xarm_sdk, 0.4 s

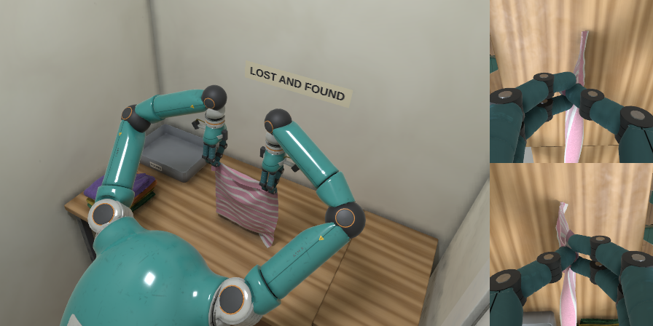R 430 -113 1111, 3 0 -100, -100 -3 -3, 0, tips 0 -5 142, 12 5 144, -12 5 144. L 426 98 1113, 3 1 -100, 100 3 3, 0, tips 0 3 142, 12 -4 144, -12 -5 144. Base. Camera -332 -502 1885, 65 42 -63, 57 -82 4
right.set_servo_cartesian([430.1, -112.8, 1111.1, -178.3, -0.3, -88.3])
right.set_gripper_position(0)
right.move_thumb(0.0, -4.9, 142.4)
right.move_index(11.5, 5.4, 144.2)
right.move_middle(-11.5, 5.4, 144.3)
left.set_servo_cartesian([425.9, 98.1, 1113.1, 178.4, -0.3, 91.6])
left.set_gripper_position(0)
left.move_thumb(0.0, 3.4, 142.1)
left.move_index(11.5, -4.1, 143.7)
left.move_middle(-11.5, -5.0, 143.5)
base.move(0.0, 0.0, 0.0)

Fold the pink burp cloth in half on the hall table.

right.set_servo_cartesian([387.9, -111.7, 1140.1, -176.7, -0.4, -90.1])
right.move_thumb(0.0, 17.5, 127.6)
right.move_index(11.5, -12.1, 135.4)
right.move_middle(-11.5, -12.7, 134.5)
left.set_servo_cartesian([389.6, 98.3, 1143.0, 176.9, -0.4, 90.0])
left.move_thumb(0.0, -18.6, 128.1)
left.move_index(11.5, 11.4, 135.2)
left.move_middle(-11.5, 10.9, 135.4)
base.move(0.0, -0.1, 0.0)
